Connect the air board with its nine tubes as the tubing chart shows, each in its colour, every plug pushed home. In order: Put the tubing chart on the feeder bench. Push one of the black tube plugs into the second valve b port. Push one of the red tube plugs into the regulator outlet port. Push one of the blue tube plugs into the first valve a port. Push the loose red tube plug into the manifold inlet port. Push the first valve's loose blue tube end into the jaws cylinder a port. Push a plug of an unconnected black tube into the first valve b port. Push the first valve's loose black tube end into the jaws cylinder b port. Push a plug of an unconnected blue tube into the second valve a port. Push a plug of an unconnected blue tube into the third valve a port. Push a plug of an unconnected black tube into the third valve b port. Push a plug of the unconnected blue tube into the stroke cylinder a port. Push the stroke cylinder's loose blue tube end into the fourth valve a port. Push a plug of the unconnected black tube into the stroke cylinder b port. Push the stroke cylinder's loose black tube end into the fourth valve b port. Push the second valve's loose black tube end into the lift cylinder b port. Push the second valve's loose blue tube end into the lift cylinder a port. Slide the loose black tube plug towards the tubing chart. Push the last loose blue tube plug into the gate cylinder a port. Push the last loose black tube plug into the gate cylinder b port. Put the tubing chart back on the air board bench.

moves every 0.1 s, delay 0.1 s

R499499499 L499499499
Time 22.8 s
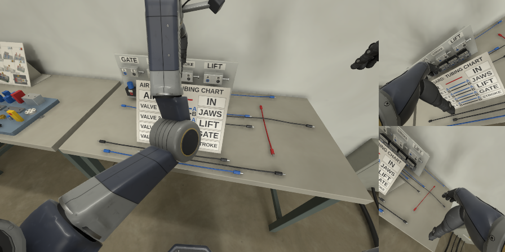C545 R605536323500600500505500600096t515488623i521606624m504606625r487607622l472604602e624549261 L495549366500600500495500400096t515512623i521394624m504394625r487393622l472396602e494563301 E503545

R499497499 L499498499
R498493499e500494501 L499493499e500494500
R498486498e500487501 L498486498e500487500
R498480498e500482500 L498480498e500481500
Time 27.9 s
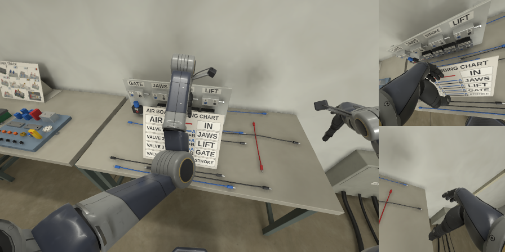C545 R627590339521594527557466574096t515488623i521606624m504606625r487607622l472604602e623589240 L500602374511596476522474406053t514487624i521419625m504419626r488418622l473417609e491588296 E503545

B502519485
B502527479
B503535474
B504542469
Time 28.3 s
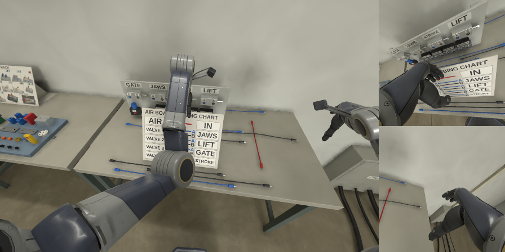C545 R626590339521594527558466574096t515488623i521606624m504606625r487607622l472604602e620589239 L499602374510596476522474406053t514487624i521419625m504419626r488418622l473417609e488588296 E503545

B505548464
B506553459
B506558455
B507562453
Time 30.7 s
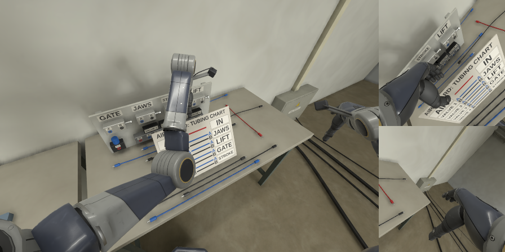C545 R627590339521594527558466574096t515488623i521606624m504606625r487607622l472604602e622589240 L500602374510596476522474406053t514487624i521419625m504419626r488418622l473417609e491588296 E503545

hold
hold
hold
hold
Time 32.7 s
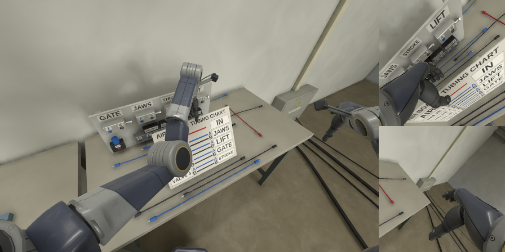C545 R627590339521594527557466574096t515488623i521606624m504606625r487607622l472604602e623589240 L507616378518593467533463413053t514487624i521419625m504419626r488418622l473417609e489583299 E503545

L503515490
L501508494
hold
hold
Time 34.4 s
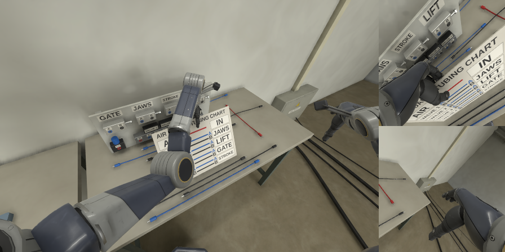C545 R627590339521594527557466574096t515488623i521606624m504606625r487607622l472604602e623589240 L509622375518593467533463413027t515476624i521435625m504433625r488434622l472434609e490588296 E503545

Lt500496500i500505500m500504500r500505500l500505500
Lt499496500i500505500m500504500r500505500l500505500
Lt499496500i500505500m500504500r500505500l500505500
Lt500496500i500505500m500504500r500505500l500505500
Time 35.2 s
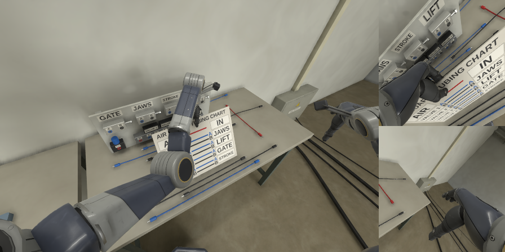C545 R627590339521594527557466574096t515488623i521606624m504606625r487607622l472604602e623589240 L509622375518593467533463413006t515466624i521446626m504444625r488447622l472447609e490588296 E503545

Lt500495500m500504500
Lt500495500
Lt500499500i500499500m500501500r500501500l500501500
Lt501486495i499507498m500504498r500502500l500502500
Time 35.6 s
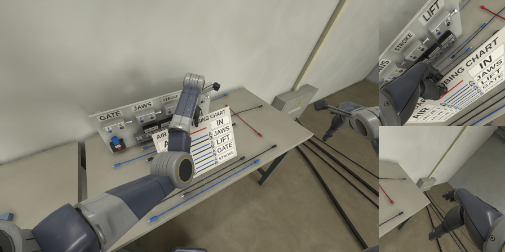C545 R627590339521594527557466574096t515488623i521606624m504606625r487607622l472604602e623589240 L509623375518593467533463413001t515462625i521444625m504448626r488449622l472447609e490589296 E503545

Lt504471486i499515494m500508495
Lt505462477i499520490m501512493r501506497
Lt505464479r501507496
Lt505464479i499519490m501513493r501508496l501501500
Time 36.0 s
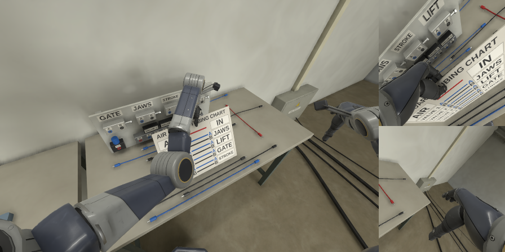C545 R627590339521594527557466574096t515488623i521606624m504606625r487607622l472604602e623589240 L509623375518593467533463413000t516459623i520447624m505448625r487450622l472449609e490589296 E503545

Lt505465480r501507497
Li500519491
hold
L500498497501499501500
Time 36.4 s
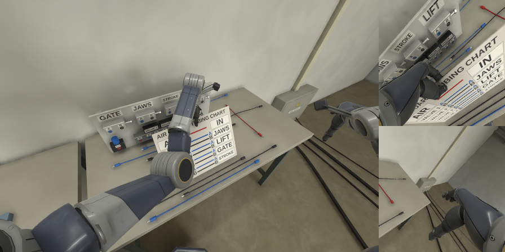C545 R627590339521594527557466574096t515488623i521606624m504606625r487607622l472604602e623589240 L509623375518593467533463413000t516459623i521447624m508448625r487450622l473450609e490589296 E503545

L503494490504499502500
L507489481507500504500t504464479m497514492r502507497
L511484473510500506500
L513479470512500506500
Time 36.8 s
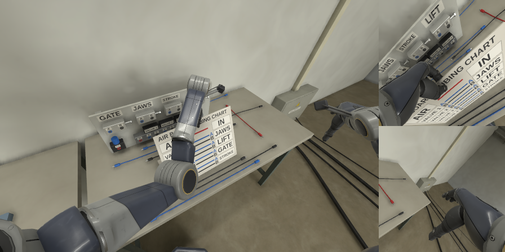C546 R627590339521594527557466574096t515488623i521606624m504606625r487607622l472604602e623589239 L512620370514596475535471411000t516459623i520447625m505449625r487451622l473450609e493593291 E503545

L511472471511500506500m501512493
L505469475508499505500
L489477477505497504500i499521489m502510494r500503498e505506488
L473487477502495502500
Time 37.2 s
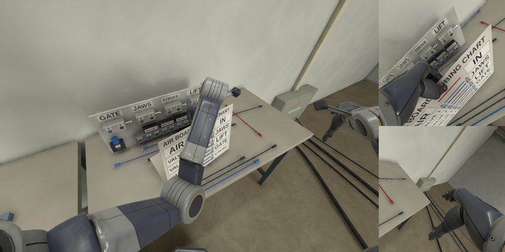C545 R626590339521594527557466574096t515488623i521606624m504606625r487607622l472604602e623589240 L515610360507599489537487408000t517459623i520446625m504450624r488454620l473450609e497600281 E503545

L464494477500494500500
L461497478500494500500t502465479r501502499
L459499478499495501500e494513491
L458500478499495501500e503507486
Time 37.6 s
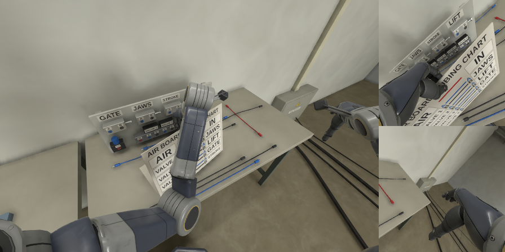C545 R626590339521594527557466574096t515488623i521606624m504606625r487607622l472604602e623589240 L500607349506600492545490411000t517459623i522446625m504450625r488454621l473450609e494607276 E503545

L460499478499494500500e509502483
L462498478500494500500t501465480e513498483
L461498478500495501500e515495484
L460498477499495501500e516492486
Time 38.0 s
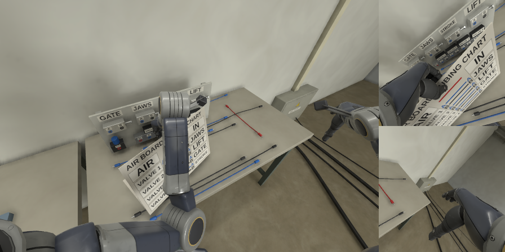C545 R627590339521594527557466574096t515488623i521606624m504606625r487607622l472604602e623589240 L482607340507600493553490416000t517459623i522446625m504450625r488453621l473450609e497609269 E503545

L461498478499494500500e517489488
L461500478500494500500e517486490
L461500478500494501500e512489494
L462499477499494501500e503496502
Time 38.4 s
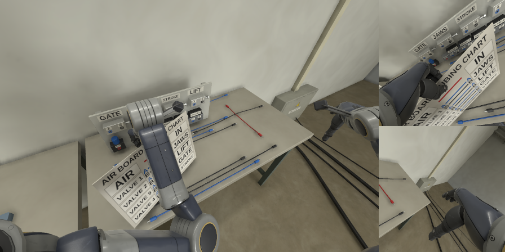C545 R627590340521594527557466574096t515488623i521606624m504606625r487607622l472604602e623589240 L465607330508599493560490421000t517459623i522446625m504450625r488453621l473450609e504605263 E503545

L462499478499494500500t500465480r500502499e503495506
L461499479500495500500e504491509
L461499478500495501500e500493512
L460500478500494501500
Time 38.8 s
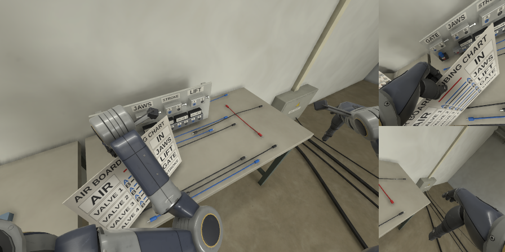C545 R627590340521594527557466574096t515488623i521606624m504606625r487607622l472604602e623589240 L449607321508599494567490426000t517459623i522446625m504450625r488453621l473450609e506602265 E503545

L461500478500494500500
L461499477500494500500
L462499477500494500500t499466480i498522488r501503499
L462499477499495500500
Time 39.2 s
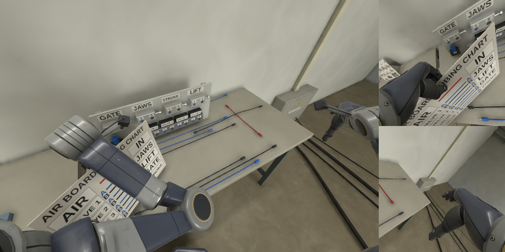C545 R627590340521594527557466574096t515488623i521606624m504606625r487607622l472604602e623589240 L432607311509599495573490433000t517459623i522446625m504450625r488453621l473450609e502601274 E503545

L462499477500495500500
L462499478500494500500e477491533
L461499479500493501500e473490532
L460499481500492501500
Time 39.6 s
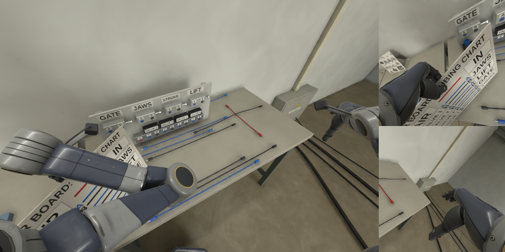C545 R627590340521594527557466574096t515488623i521606624m504606625r487607622l472604602e623589240 L415607302509599495579490439000t516459623i520446625m504450625r488454621l473450609e492597289 E503545

L459500486500489500500
L458499492500487500500
L458499499500485500500
L460499505500483501500
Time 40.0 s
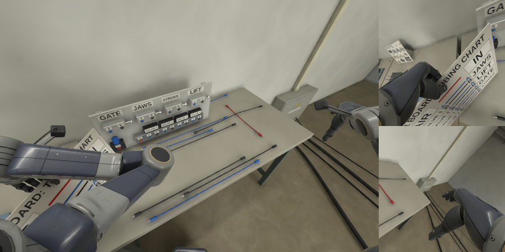C545 R627590340521594527557466574096t515488623i521606624m504606625r487607622l472604602e623589240 L399607297510599496587489452000t516459623i520446625m504450625r488454621l473450609e477593302 E503545

L462498508500481501500t499466481i499523488m501511494r500502499
L462498508500481501500e480491509
L462499508500482501500e476495507
L462500508500482500500e474500505
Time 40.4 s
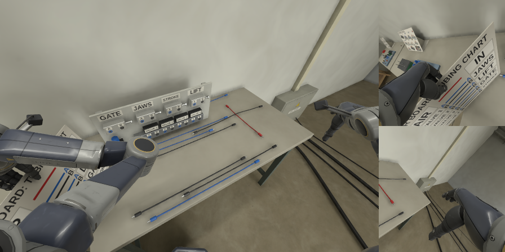C545 R627590340521594527557466574096t515488623i521606624m504606625r487607622l472604602e623589240 L380607301511599499598489481000t516459623i522446625m502450625r488453621l473450609e466590307 E503545

L462499511500482500500e475496506
L463498516500482501500
L465498523500484501500t498466480
R500499499 L467498529501486501500
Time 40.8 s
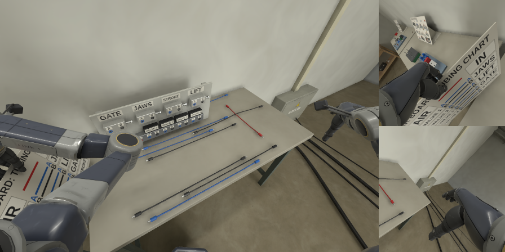C545 R627590340521594527557466574096t515488623i521606624m504606625r487607622l472604602e624589240 L363607307511599502599489508000t516459623i522446625m502450625r488453621l473450609e454588310 E503545

L470499534501487501500
L472501535500488500500
L474504531501490499500t498466480m503512493
L477508524502493499500
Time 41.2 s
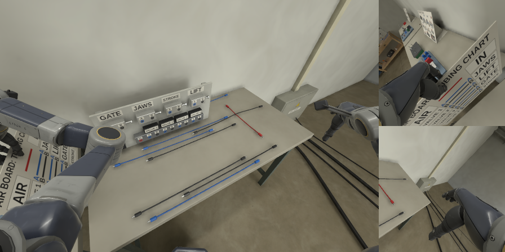C545 R627590339521594527557466574096t515488623i521606624m504606625r487607622l472604602e624589240 L350607323510599503596489527000t516459623i522446625m502450625r488453621l473450609e442583311 E503545

L482513512502496498500
L486516500503498496500t497466480m499510494
L489517494503499496500e487497498
L490515494503500496500
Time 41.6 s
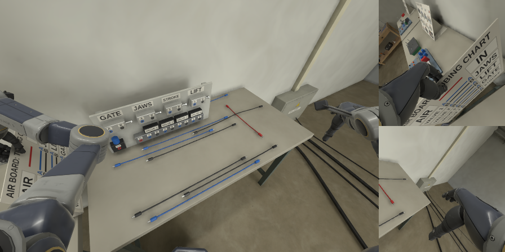C545 R627590339521594527557466574096t515488623i521606624m504606625r487607622l472604602e624589240 L342614327515599507593484532000t516459623i522446625m506449625r488452622l473450609e433580310 E503545

L494507496
Lt497466481m501512494r501504498
hold
hold
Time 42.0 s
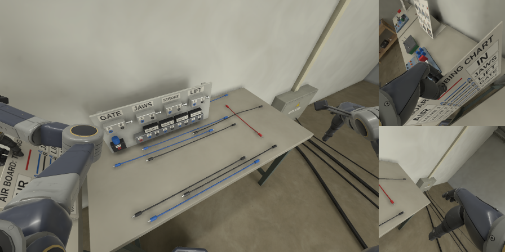C545 R627590340521594527557466574096t515488623i521606624m504606625r487607622l472604602e623589240 L339616327517598509593481532000t516459623i522446625m507449625r488452622l473450609e429579310 E503545

L495508497501500496500t498466481i497521489m496511494r501505497
L488511492503500493500
L484512490503501492500
L484512491504501492500m503513492
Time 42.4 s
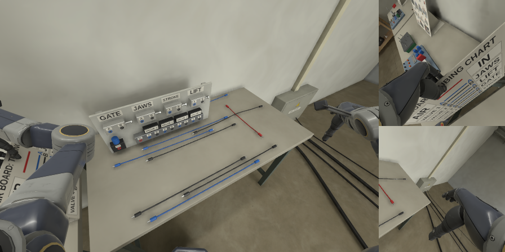C545 R627590340521594527557466574096t515488623i521606624m504606625r487607622l472604602e623589240 L336619325524596512591474531000t514459623i522446625m501449625r487451622l473450609e424578308 E503545

L483507490504500493500
L486506491503500494500
L492503494502500497500
hold
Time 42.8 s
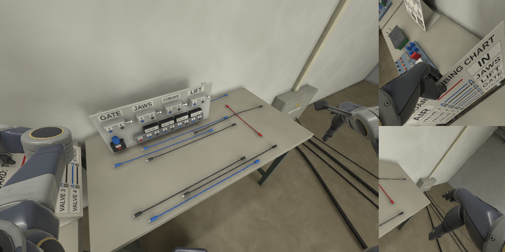C545 R627590340521594527557466574096t515488623i521606624m504606625r487607622l472604602e624589240 L330623322533593516588463529000t514459623i521447625m503449625r487451622l473450609e413575304 E503545

hold
hold
L500499499
hold
hold
